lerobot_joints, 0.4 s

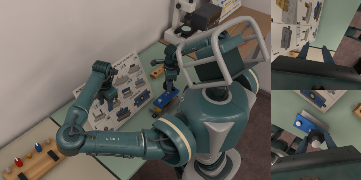R joints 89 46 -83 126 -87 95 -150, 347 -144 155, 0 0 -100, 78 -63 -1, 53. L joints 110 55 -93 115 -75 96 -24, 397 219 232, 1 0 -100, -100 -8 -1, 44. Torso joints 421. Base. Camera -219 629 1066, 51 -49 -71, -68 -73 1
{"right_j1.pos": 89.3, "right_j2.pos": 45.7, "right_j3.pos": -83.5, "right_j4.pos": 126.4, "right_j5.pos": -86.5, "right_j6.pos": 94.9, "right_j7.pos": -150.4, "right_grip.pos": 48, "left_j1.pos": 109.6, "left_j2.pos": 54.6, "left_j3.pos": -93.4, "left_j4.pos": 115.2, "left_j5.pos": -74.6, "left_j6.pos": 96.4, "left_j7.pos": -24.2, "left_grip.pos": 40, "t1.pos": 420.6, "forward.pos": 0.0, "left.pos": 0.0, "turn_left.pos": 0.0}

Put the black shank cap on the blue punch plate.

{"right_j1.pos": 87.1, "right_j2.pos": 43.7, "right_j3.pos": -85.1, "right_j4.pos": 127.9, "right_j5.pos": -89.5, "right_j6.pos": 93.4, "right_j7.pos": -150.9, "right_grip.pos": 39, "left_j1.pos": 109.6, "left_j2.pos": 54.7, "left_j3.pos": -93.4, "left_j4.pos": 115.2, "left_j5.pos": -74.6, "left_j6.pos": 96.3, "left_j7.pos": -24.2, "left_grip.pos": 40, "t1.pos": 420.7, "forward.pos": 0.1, "left.pos": 0.0, "turn_left.pos": 0.0}
